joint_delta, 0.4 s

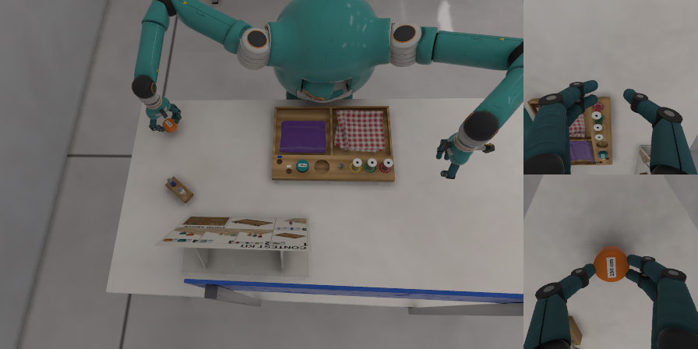R joints 114 145 -103 118 -80 77 39, 243 -575 51, 0 0 -100, -71 70 0, 42, tips 0 -30 145, 12 30 147, -12 28 146. L joints 118 98 -72 111 -71 98 38, 450 341 174, 0 0 -100, 100 -8 0, 36, tips 0 27 146, 12 -26 147, -12 -27 146. Torso joints 367. Base. Camera 884 -85 1216, -35 -10 -93, -5 99 -9

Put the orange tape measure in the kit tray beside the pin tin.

R499501507499503506500485t500513497i500489498m500490498 L500500500500500500500501t500500500i500499500m500500500
